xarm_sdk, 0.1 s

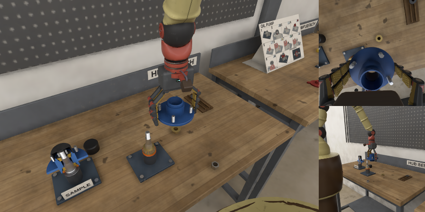R 522 -33 181, 0 -1 -100, 0 -100 1, 122. Base. Camera 86 150 595, 75 -23 -62, -31 -95 -2
arm.set_servo_cartesian([522.3, -32.9, 181.2, 179.5, -0.1, -0.1])
arm.set_gripper_position(787)
base.move(0.0, 0.0, 0.0)

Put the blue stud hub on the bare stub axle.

arm.set_servo_cartesian([513.6, 18.2, 193.6, 180.1, 0.0, 0.1])
arm.set_gripper_position(707)
base.move(0.0, -0.1, 0.0)
